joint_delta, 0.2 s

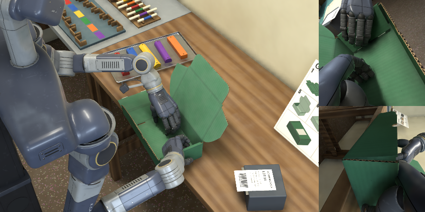R joints -14 -16 19 112 56 -60 -118, 417 -120 24, 73 5 -68, 2 99 10, 30, tips 13 23 124, 21 69 126, 4 67 125, -12 64 121, -28 66 109. L joints 40 45 -80 88 71 -70 -49, 428 36 17, 1 0 -100, -4 100 0, 59, tips 15 -9 124, 20 -82 125, 4 -84 125, -12 -85 122, -27 -87 109. Torso joints 595. Base. Camera -173 -942 1259, 37 61 -70, 84 -54 -3

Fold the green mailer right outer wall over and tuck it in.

R500494497481523525458497t502504500i500501500m500500500r500501500l500500500 L503490494485502506480499t501499500i501498500m500500500r500500500l500501500 T498 B500500500
